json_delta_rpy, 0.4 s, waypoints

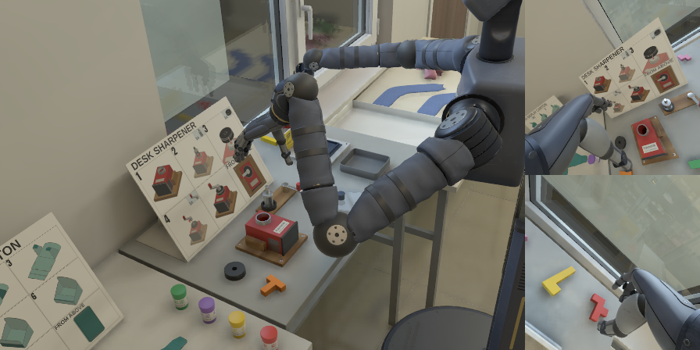R 720 -349 923, 1 0 -100, 100 -4 1, 43, tips 15 7 124, 15 87 125, 6 44 74, -10 40 66, -21 39 59. L 514 261 1130, 0 0 -100, -100 0 0, 96, tips 15 12 123, 21 -106 124, 4 -106 125, -13 -107 122, -28 -104 102. Base. Camera 10 1270 1832, 38 -74 -55, -91 -40 -8

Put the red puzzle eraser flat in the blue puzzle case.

{"right": {"position": {"x": -1.2, "y": 0.4, "z": -56.0}, "rotation": {"roll": -0.1, "pitch": -0.4, "yaw": -1.0}, "thumb": {"thumb_x": 0.0, "thumb_y": -0.1, "thumb_z": 0.0}, "index": {"index_x": 0.0, "index_y": 0.2, "index_z": 0.0}, "middle": {"middle_x": 0.0, "middle_y": 0.0, "middle_z": -0.6}, "ring": {"ring_x": -0.1, "ring_y": 0.3, "ring_z": -0.3}, "little": {"little_x": -0.4, "little_y": -0.1, "little_z": -0.4}}, "left": {"position": {"x": -0.4, "y": 0.2, "z": 0.1}}}
